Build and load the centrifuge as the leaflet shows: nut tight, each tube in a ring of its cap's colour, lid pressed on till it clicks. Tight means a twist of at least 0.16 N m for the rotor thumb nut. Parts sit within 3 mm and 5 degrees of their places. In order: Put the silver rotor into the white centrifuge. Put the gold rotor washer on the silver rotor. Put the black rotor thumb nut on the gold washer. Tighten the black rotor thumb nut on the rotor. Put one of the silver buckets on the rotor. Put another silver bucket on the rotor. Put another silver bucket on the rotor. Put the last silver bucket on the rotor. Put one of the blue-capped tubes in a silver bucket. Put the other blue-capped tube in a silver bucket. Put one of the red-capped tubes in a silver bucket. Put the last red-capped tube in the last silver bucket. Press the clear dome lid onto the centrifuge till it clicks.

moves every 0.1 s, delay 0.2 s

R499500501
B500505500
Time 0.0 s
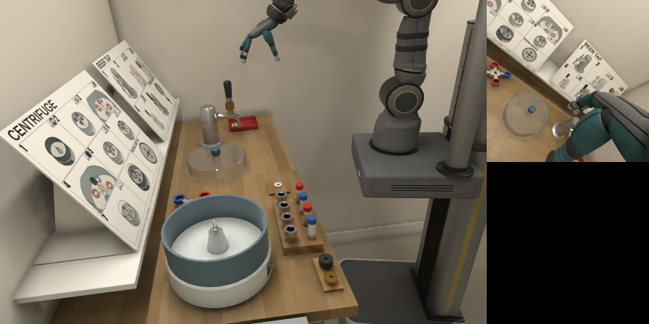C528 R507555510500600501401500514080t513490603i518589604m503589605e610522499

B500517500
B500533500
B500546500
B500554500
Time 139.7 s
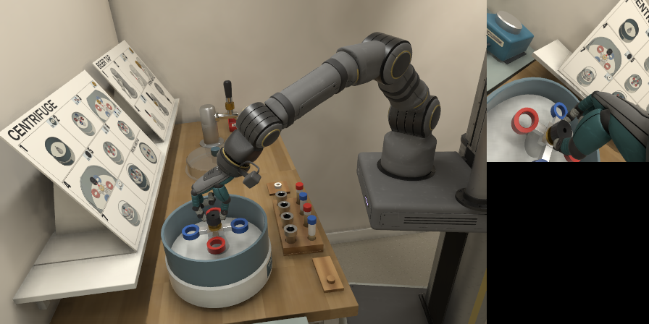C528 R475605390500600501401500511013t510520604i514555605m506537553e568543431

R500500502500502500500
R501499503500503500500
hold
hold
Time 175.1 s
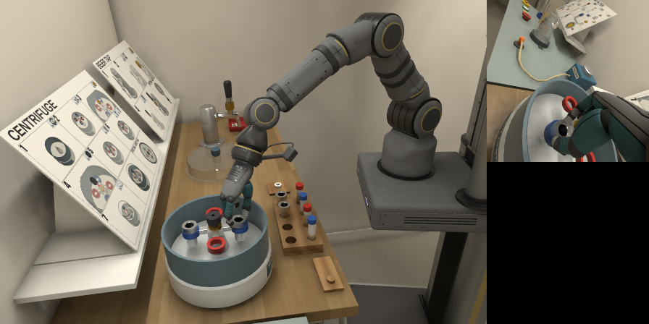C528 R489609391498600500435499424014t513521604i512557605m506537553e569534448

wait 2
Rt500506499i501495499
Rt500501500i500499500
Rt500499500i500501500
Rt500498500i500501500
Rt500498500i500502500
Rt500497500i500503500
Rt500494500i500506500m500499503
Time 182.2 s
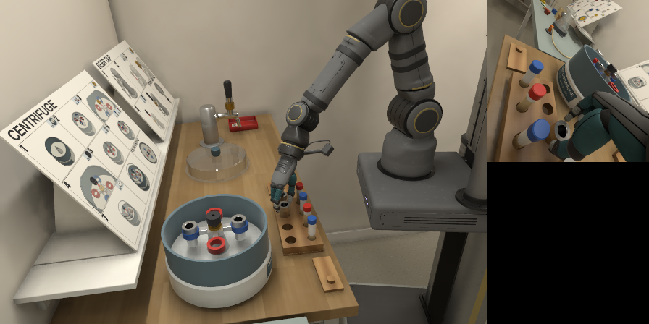C528 R515626425499600500435499424019t513517604i512562605m505536562e585525460

Rt500504500i500496500
Rt500504500i500496500
Rt500499500i501500500
Rt500503499i501496499
Rt501507498i501492498m500500498
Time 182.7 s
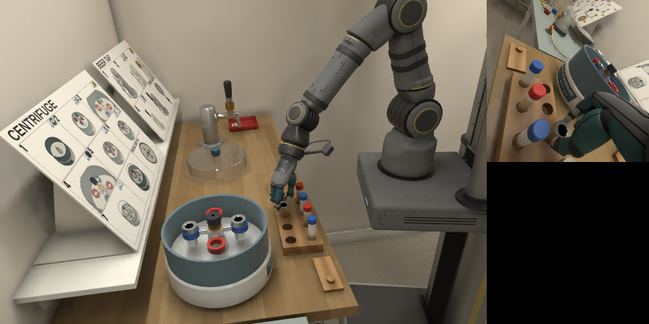C528 R515626425499600500435499424015t513520605i512559605m505536562e585525460

Rt501511498i501490498m500500497
hold
Ri501490498m500500497
hold
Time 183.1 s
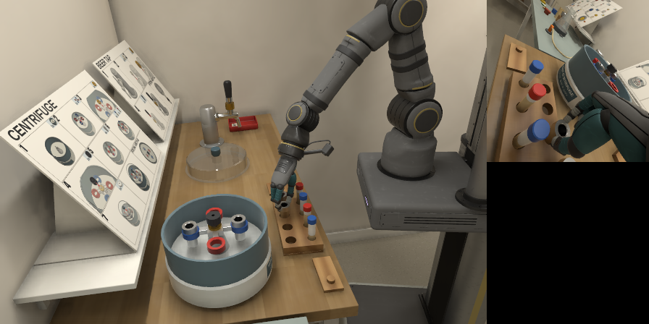C528 R515626425499600500435499424013t513521604i513558605m505536560e585525460

Rm500500497
hold
hold
Rm501500498
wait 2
Rm500501499
hold
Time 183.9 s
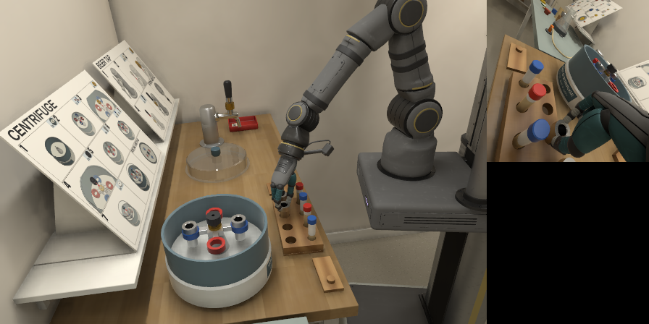C528 R515626425499600500435499424014t513521604i513558605m506537554e585525460

hold
R500496500m500501499
R500491500
R500486501
R499483501
R499480501
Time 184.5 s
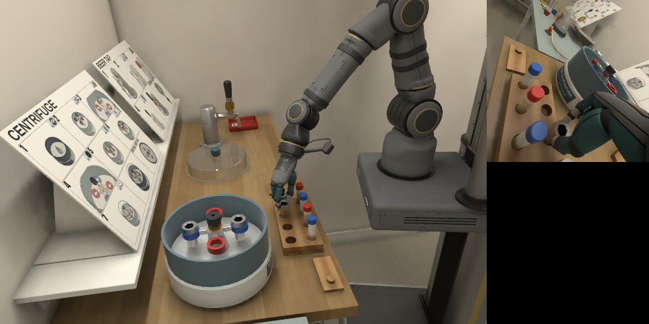C528 R515624425499600500435499424014t513521604i513558605m506538553e587525460

R499478501
R500476501
R500474500
R499472499
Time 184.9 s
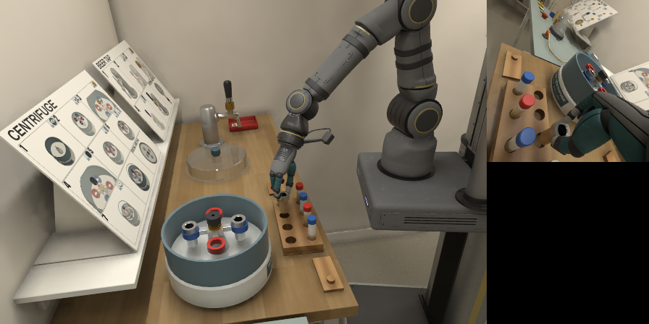C528 R515616425499600500435499424014t513521604i513558605m506538553e592524461

R498470498
R496469496
R493467493
R491467490
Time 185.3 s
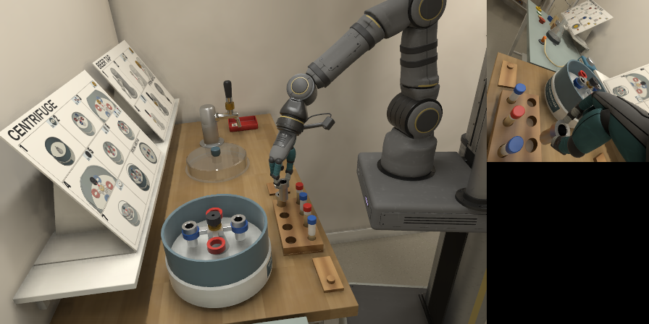C528 R514606424499600500435499424014t513521604i513557605m506538553e597523462

R490468487
R488474485
R486481483
R484487480
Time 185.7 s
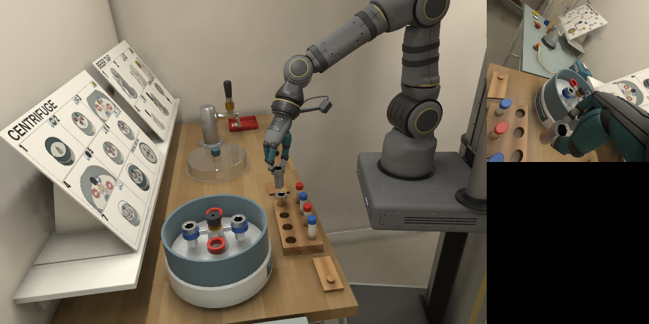C528 R510594419499600500435500424014t513521604i513557605m506538553e597523462

R482490476
R479491473
R477492471
R476493469
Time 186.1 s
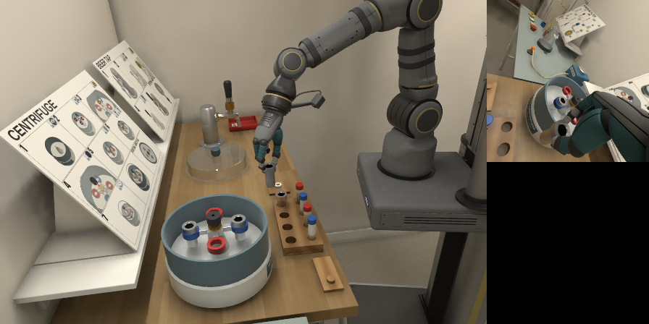C528 R505591412500600500435500424014t513521604i513557605m506538553e591524460

R476495469
R477496469
R478497470
R478498472
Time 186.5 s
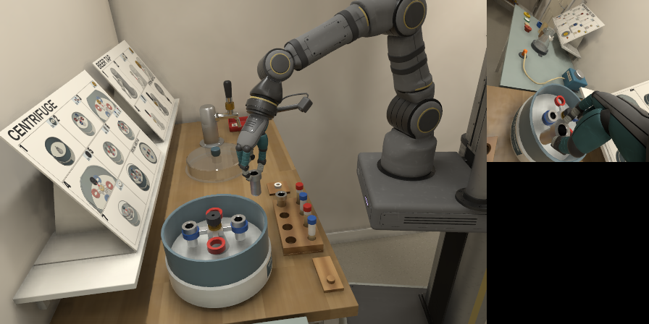C528 R496589401500600500435500424014t513521604i513557605m506538553e581527455

R478500474t502510498
R479502476
R481503477
R482504478
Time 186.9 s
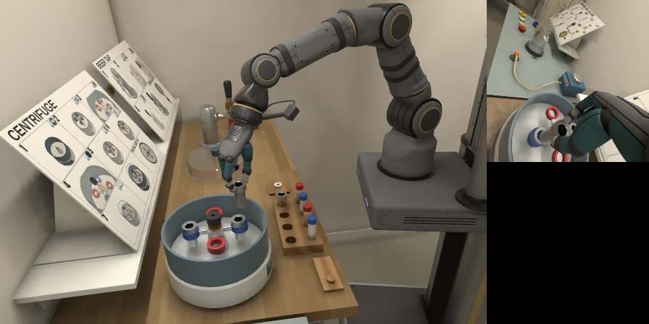C528 R489589391500600500435500424014t514521604i513557605m506538553e572532450

R483504480
R484505482
R485505484
R487506485
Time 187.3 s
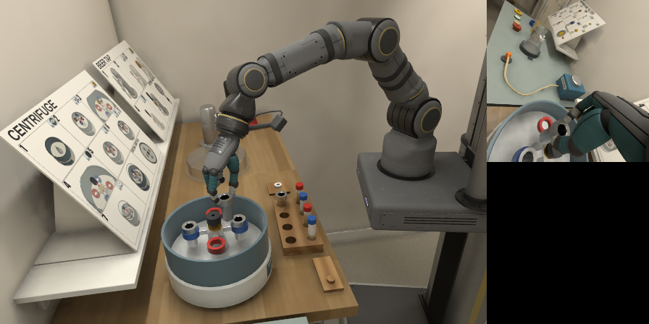C528 R482591383500600500435500424014t514521604i513557605m506538553e565538445

R490507487
R492508490
R493507492
R496505495
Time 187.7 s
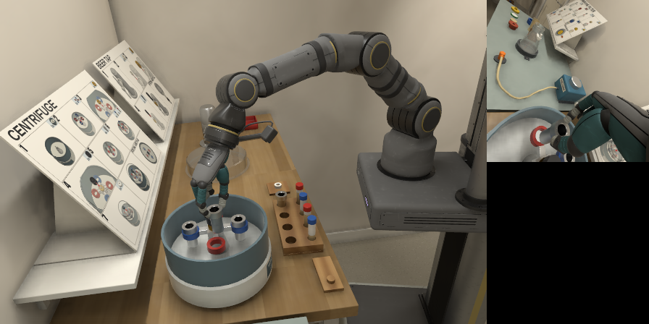C528 R478593378500600500435500424014t514521604i513557605m506538553e561544441

hold
hold
hold
Rt499510498
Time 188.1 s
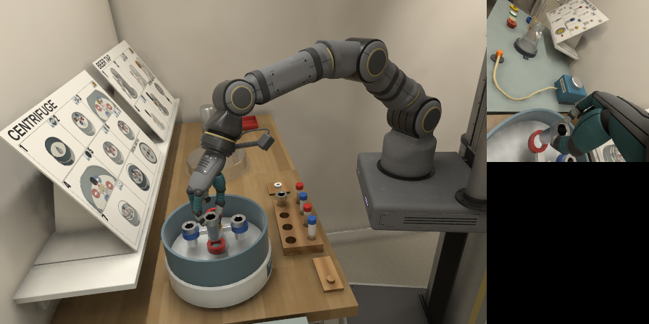C528 R477595377499600500435500424014t514521604i513557605m506538553e560545440

hold
hold
R500498502
hold
hold
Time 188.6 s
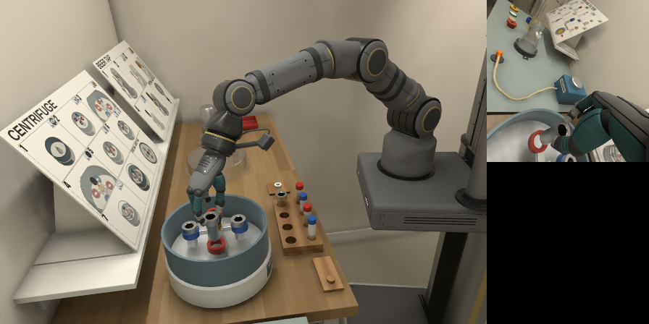C528 R477595377499600500435500424014t512521604i513558605m506538553e560545440

R500499501
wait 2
R500501501
R501503502500500501500t502510498
R501505502
R502506502
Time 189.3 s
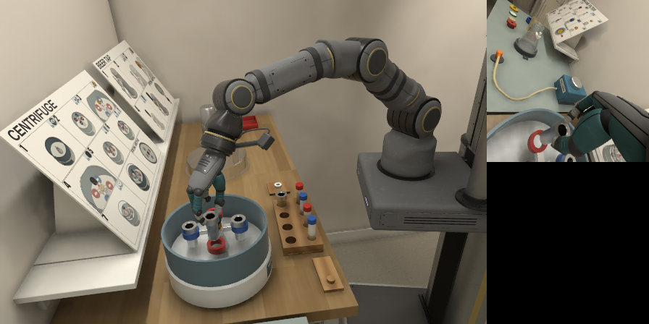C528 R477595377499600500435499424014t512521604i513558605m506538553e560545440

R501506502500500501500e503498498
R501506502
R500506502
R500506502
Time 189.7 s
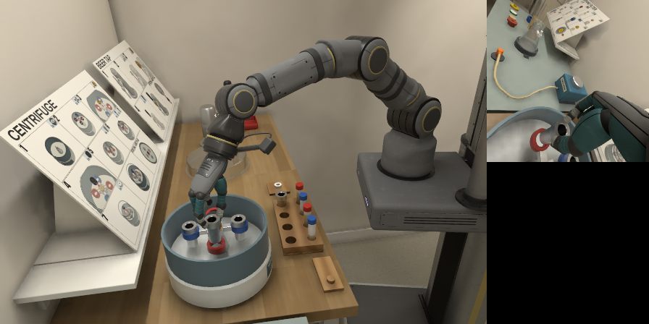C528 R478597377498600500435499424014t513521605i513558605m506538553e561544440

R500507501
R500507501
R500506501
R500506501
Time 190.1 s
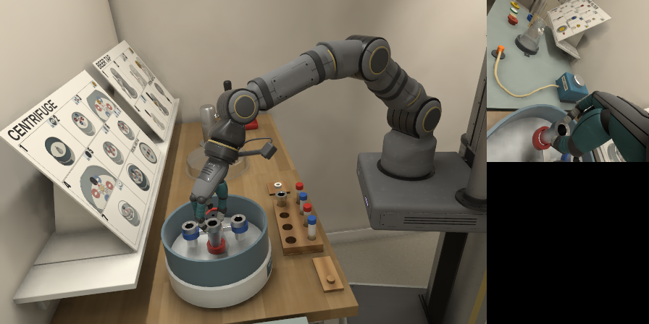C528 R478600377498600500435499424014t513521605i513558605m506538553e561544440

R500506501
R500507501
R500507501
R500506501
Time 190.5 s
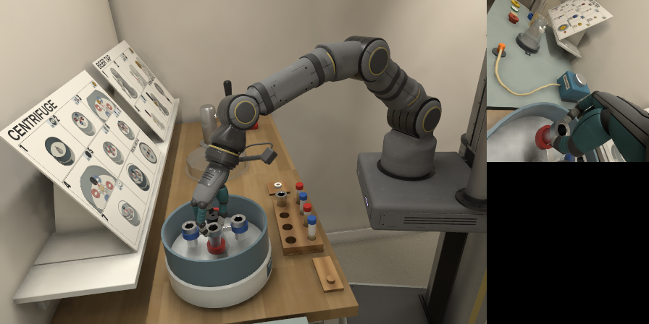C528 R478602377498600500435499424014t513521605i513558605m506538553e560545440

R500506501
R500506502
R500506502
R500506501
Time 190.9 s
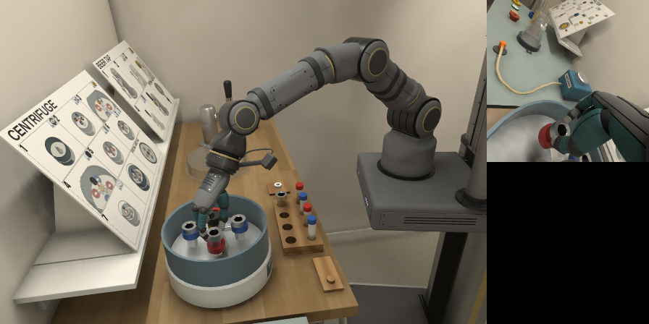C528 R478605377498600500435499424014t513521605i513558605m506538553e560545440

R500506501
R500506501
R500506501
R500506501
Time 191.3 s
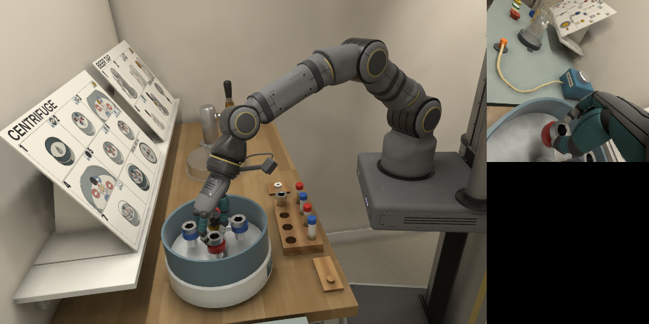C528 R478607377498600500435499424014t514521605i513558605m506538553e559546440

hold
Rt500511498i501490498
R500499501
hold
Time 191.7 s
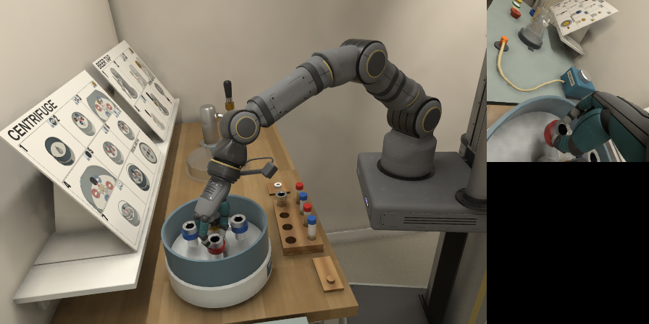C528 R478609377498600500435498424012t514523604i513556605m506538553e559546440

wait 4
Rt500506498i501494498
Rt500501500i500499500
Rt500499500i500501500
Rt500499500i500502500
Rt500498500i500502500
Rt500498500i500502500
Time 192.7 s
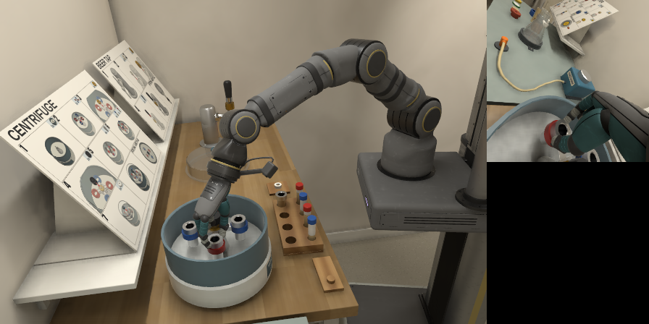C528 R478609377498600500435499424014t513521605i513558605m506538553e559546439

Rt500492500i500507500m500499503
Rt500492500i500507500m500500505
Rm500500505
Rm499500505
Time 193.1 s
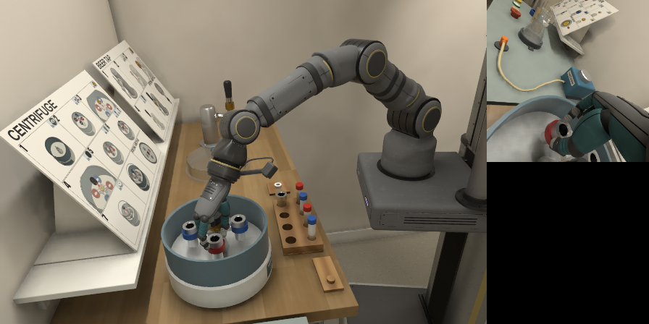C528 R478609377498600500435499424023t513515605i512564605m506537555e559546439

Ri500501500m499499504
Rm500499504
R500496501
R500487502
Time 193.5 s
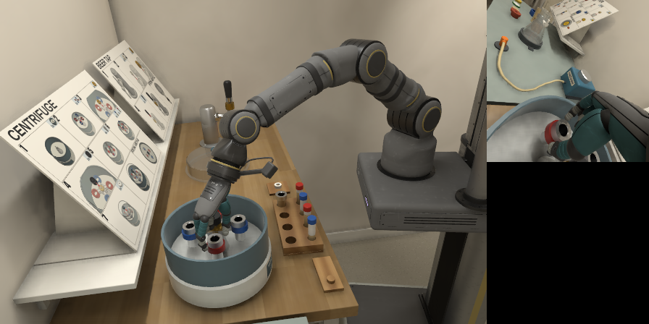C528 R478609377498600500435499424026t513512605i512566605m505536561e559546440

R500478502
R501472501
R501474501
R500483501
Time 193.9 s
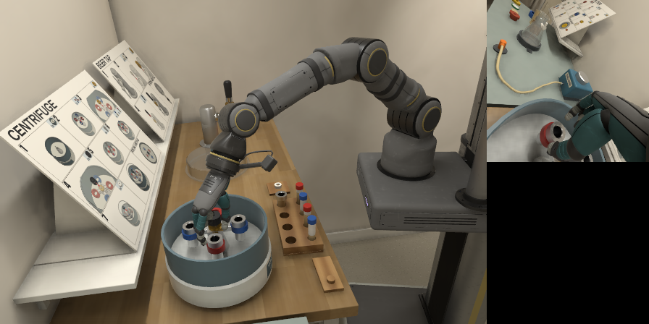C528 R478603377498600500435499424026t513512605i512566605m506536562e560545440

hold
hold
hold
R503499505
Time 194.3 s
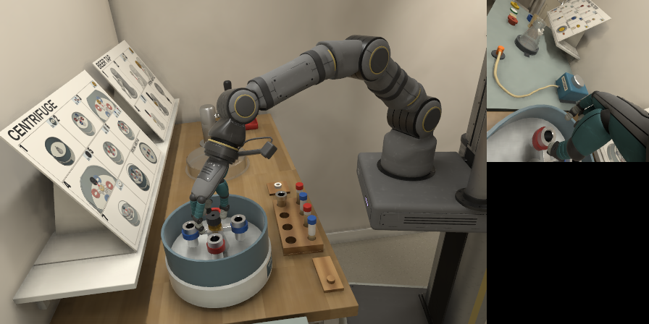C528 R478599377498600500435499424026t513512605i512566605m506536562e561544440

R506498509
R508497514
R509496517
R510496519
R512496521
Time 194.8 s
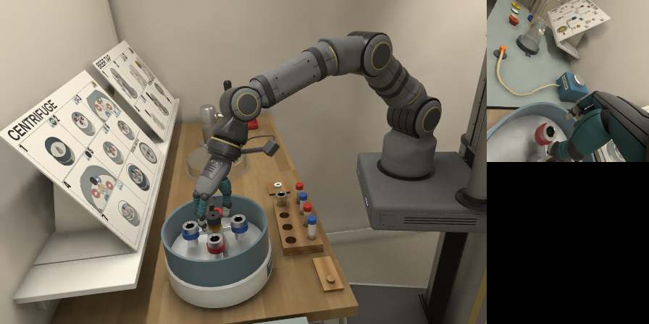C528 R480598380497600500435498424026t513512605i512566605m506536562e563541443

R513497523
R515497525
R515497526500500499500
R516497527
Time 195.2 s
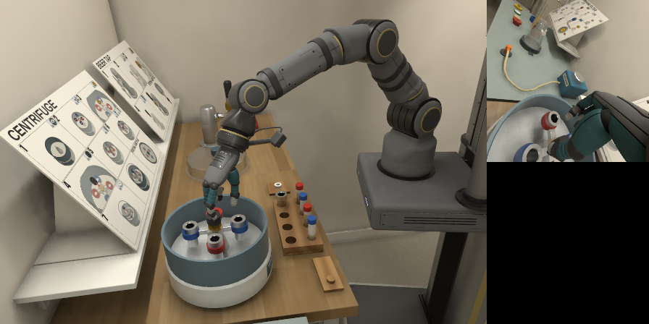C528 R484597387497600500435498424026t513512605i512566605m506536562e568535448

R516497528
R517498529
R517498530
R518499531
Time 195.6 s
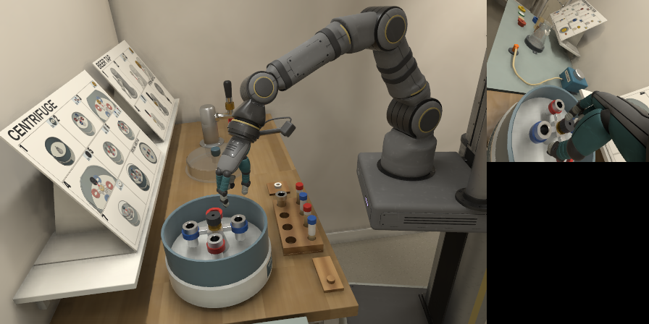C528 R490597396498600500435498424026t513512605i512566605m506536562e575530453

R517499531
R517499531
R517499531
R518500532
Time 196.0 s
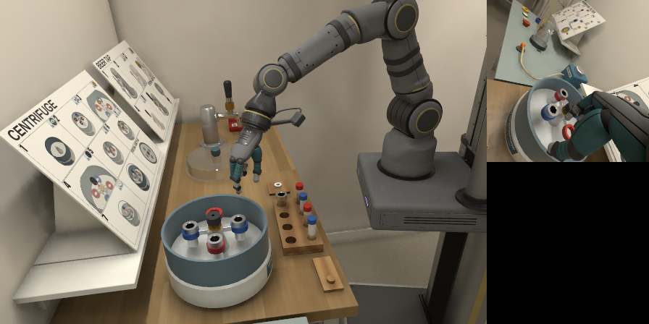C528 R496596407498600500435498424026t513512605i512566605m506536562e582526458

R518502533500499499500
R519504534
R519508535
R519512536501500499500
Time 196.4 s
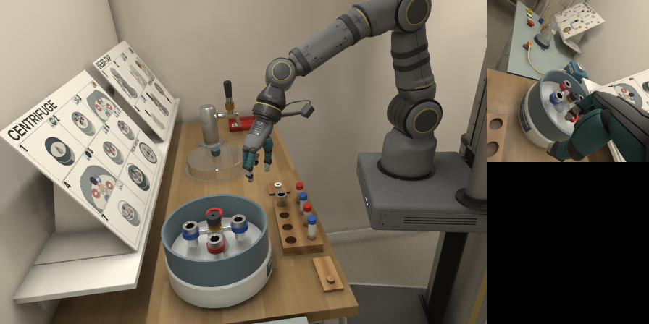C528 R502597418498600500435498424026t513512605i512566605m506536562e590524461

R518516534
R516518531
R514519525
R511519519
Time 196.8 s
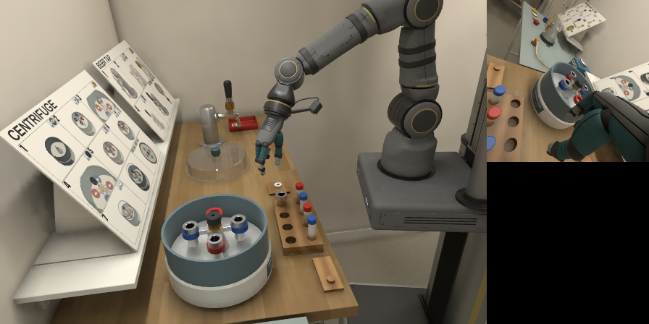C528 R509601430499600500435499424026t513512605i512566605m506536562e596523462

R508520513
R505520508
R504521504
R502522502
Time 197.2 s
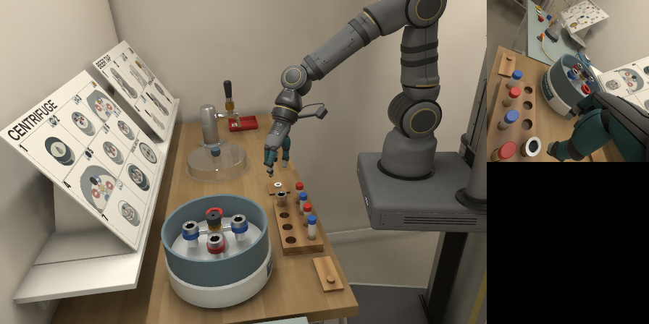C528 R513608436499600500435499424026t513512605i512566605m506536562e596523463

R502522502
R501521502
R501519501
R500516501
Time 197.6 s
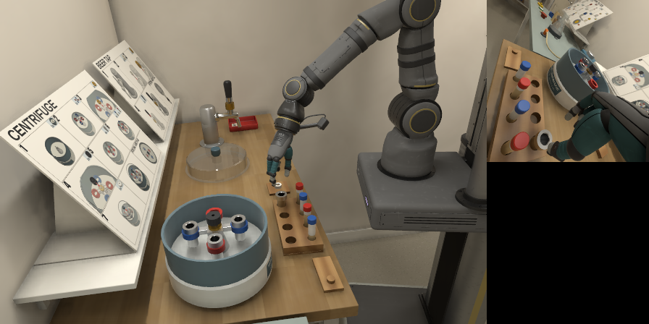C528 R514616437499600500435500424026t513512605i512566605m506536562e592524463

R500510501
hold
hold
hold
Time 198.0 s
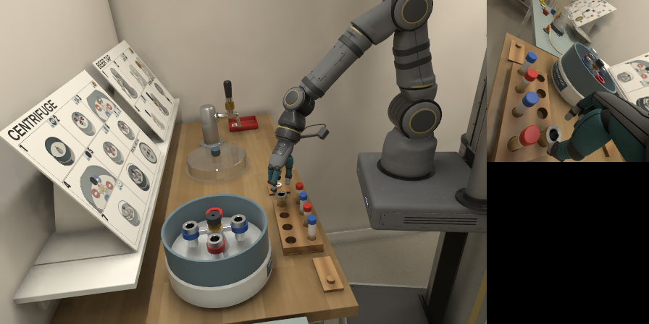C528 R514621437499600500435500424026t513512605i512566605m506536562e589524463

hold
hold
R499500500
R499500499
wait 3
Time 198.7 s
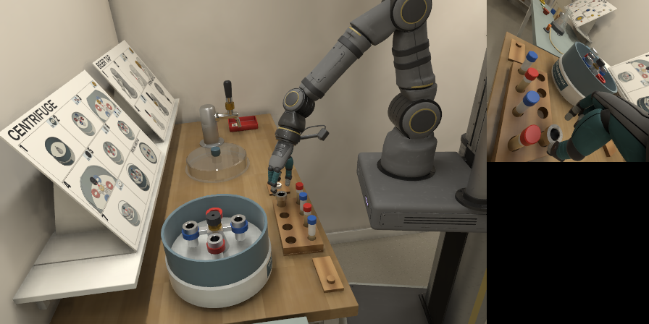C528 R514621437499600500435500424026t513512605i512566605m506536562e589524463

hold
R500502501
R500504502
R500505502
R499506501
R500506501
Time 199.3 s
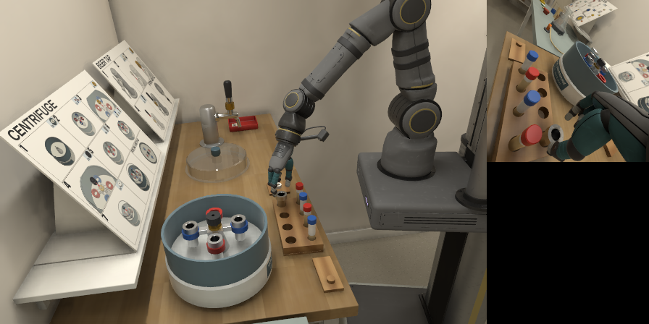C528 R514622437499600500435500424026t513512605i512566605m506536562e588524463

R500507501
R500507501
R499507501
R499505501
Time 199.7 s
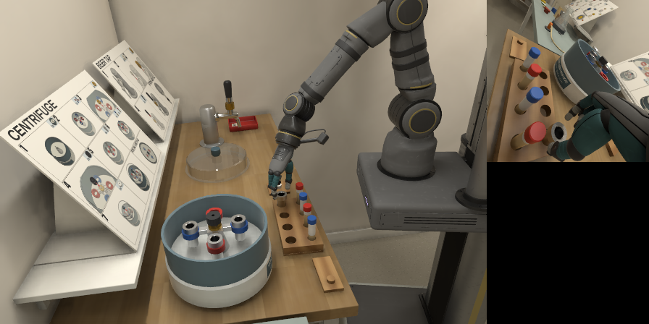C528 R514625437499600500435500424026t513512605i512566605m506536562e587525463

R500503501
hold
hold
hold
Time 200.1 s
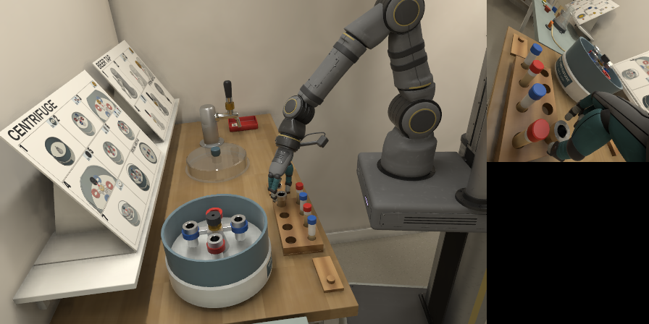C528 R514626437499600500435500424026t513512605i512566605m506536562e585525463

Rt499503500i500497500
Rt499505500i500495500
Rt500505500i500495500
Rt500505500i500495500
Rt500505500i500495500
Rt500505500i500495500
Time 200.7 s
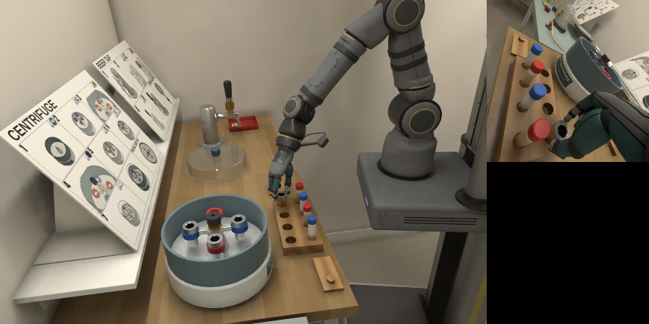C528 R514626437499600500435500424019t513517605i513561605m506536562e585525463

Rt500505500i500494500
Rt500503499i500497499
Rt500507498i501493498m500500499
Rt501511497i502490497m500500497
Rt501512497i502489497
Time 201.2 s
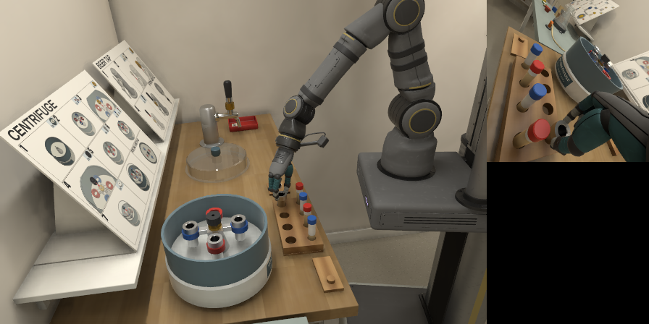C528 R514626437499600500435500424015t513519605i512558605m506536562e585525463

Rm500500497
Rm500500497
hold
Rm500500497
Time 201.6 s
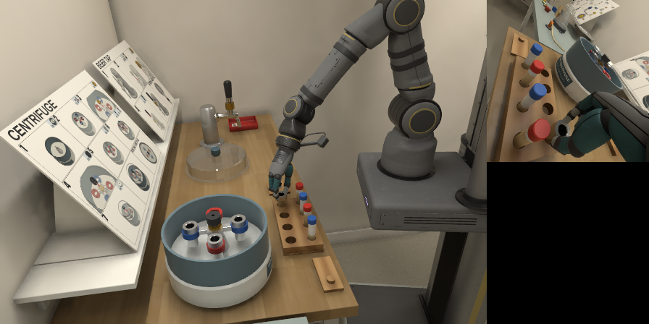C528 R514626437499600500435500424013t513521604i513557605m506536557e585525463

hold
hold
Rm500500498
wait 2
R499495500m500501499
R499490500
R499485500
